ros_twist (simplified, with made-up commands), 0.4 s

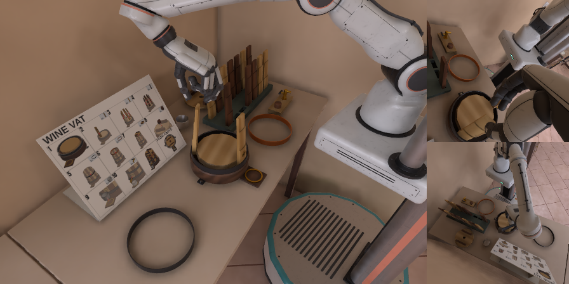R 497 388 1044, 1 3 -100, -70 -71 -3, 36, tips 21 38 177, 34 95 178, 9 95 178, -14 57 94, -30 55 85. Camera -69 865 1533, 53 -51 -68, -69 -72 0

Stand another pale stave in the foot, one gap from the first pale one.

twist: {linear: {x: 0.034, y: -0.042, z: 0.008}, angular: {x: 0.00, y: -0.01, z: 0.57}}
gripper: {position: 0.037}
thumb: {thumb_x: 0.000, thumb_y: 0.000, thumb_z: 0.000}
index: {index_x: 0.000, index_y: 0.003, index_z: 0.000}
middle: {middle_x: 0.000, middle_y: 0.000, middle_z: 0.000}
ring: {ring_x: 0.000, ring_y: 0.000, ring_z: 0.000}
little: {little_x: 0.000, little_y: 0.000, little_z: 0.000}
